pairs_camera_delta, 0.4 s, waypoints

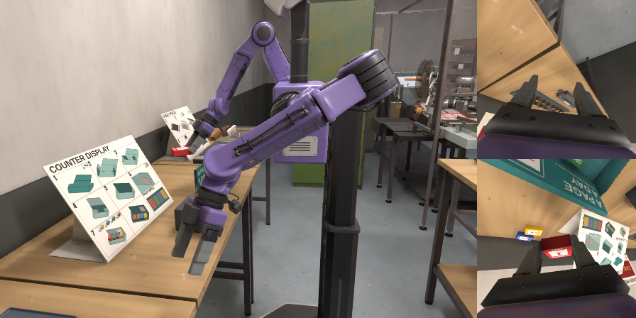R -199 -46 1341, -56 83 -3, 40 24 -89, 55. L -107 210 673, -35 93 -2, 57 20 -79, 70. Base. Camera 1374, -3 -96 -27

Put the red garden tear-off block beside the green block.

R: position x=-1 y=+0 z=+0 rotation rx=-0.1 ry=+0.0 rz=+0.0 grip=-7 | L: position x=-1 y=+0 z=+0 rotation rx=+0.0 ry=+0.0 rz=-0.1 | base forward=-49 left=+0 turn_left=+0.0
